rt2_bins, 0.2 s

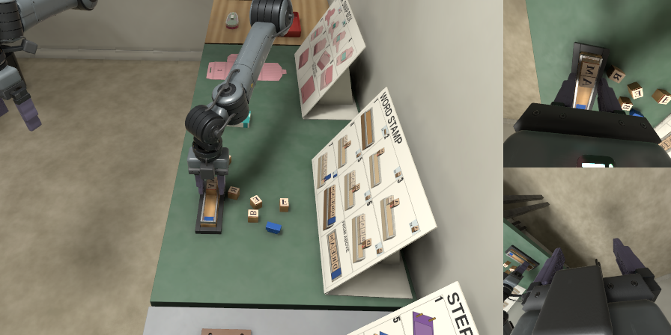R 525 -100 1021, 0 0 -100, 0 -100 0, 94. L 355 284 810, 0 1 -100, -43 90 0, 42. Base. Camera 897 660 1552, -63 -30 -71, -45 89 1

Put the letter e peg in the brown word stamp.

0 128 128 128 128 128 128 0 128 128 137 128 129 129 141 128 128 128
